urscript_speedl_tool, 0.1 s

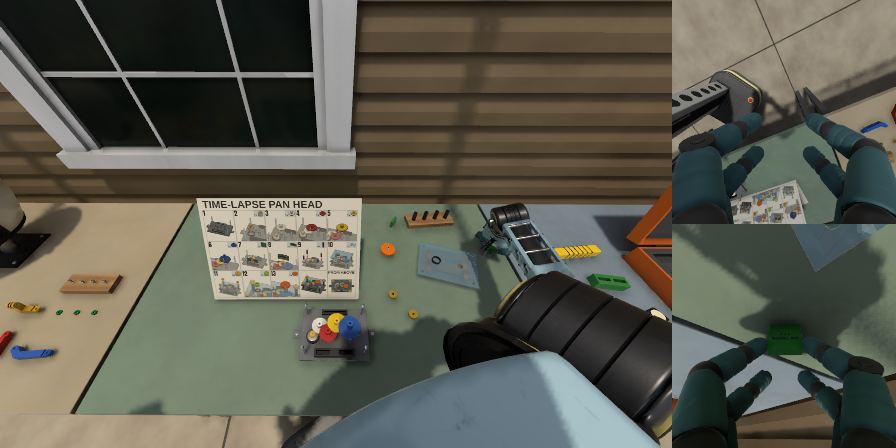R 528 637 488, 39 87 30, -61 0 79, 30, tips 18 -22 131, 19 24 131, -19 22 131, -19 -20 131. L -500 304 -155, 0 100 0, -91 0 42, 40, tips 19 28 131, 19 -28 131, -19 -28 131, -19 27 131. Base. Head -30 48. Camera 676, 0 74 67, 100 0 0

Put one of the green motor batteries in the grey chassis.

speedl(in_tool([0.000, 0.000, 0.000, 0.00, 0.00, 0.00]), a=5) # right
rq_move(226) # right
set_thumb([0.000, 0.057, -0.019]) # right
set_index([0.000, -0.075, -0.029]) # right
set_middle([0.000, -0.089, -0.030]) # right
set_ring([0.000, 0.082, -0.030]) # right
speedl(in_tool([0.000, 0.000, 0.000, 0.00, 0.00, 0.00]), a=5) # left
rq_move(163) # left
set_thumb([0.000, 0.000, 0.000]) # left
set_index([0.000, 0.000, 0.000]) # left
set_middle([0.000, 0.000, 0.000]) # left
set_ring([0.000, 0.000, 0.000]) # left
set_base([0.000, 0.000, 0.00])
set_head([0.00, 0.00])
